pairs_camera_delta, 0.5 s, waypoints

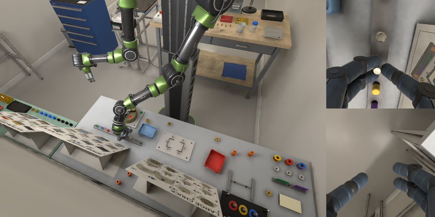R -568 -242 1240, 5 57 82, 34 76 -55, 34, tips 0 -26 146, 12 25 147, -12 25 146. L -255 180 1011, 4 57 82, -38 77 -52, 0, tips 0 9 145, 12 -8 146, -12 -9 147. Base. Camera 1808, -4 -58 -81

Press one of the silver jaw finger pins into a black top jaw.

R: position x=+0 y=+0 z=+0 grip=+1 thumb thumb_x=+0 thumb_y=-1 thumb_z=+0 index index_x=+0 index_y=+0 index_z=+0 middle middle_x=+0 middle_y=-1 middle_z=+0 | L: position x=+0 y=-3 z=-6 grip=-1 thumb thumb_x=+0 thumb_y=-5 thumb_z=-2 index index_x=+0 index_y=+3 index_z=-1 middle middle_x=+0 middle_y=+5 middle_z=-2 | base forward=+0 left=+0 turn_left=+0.0
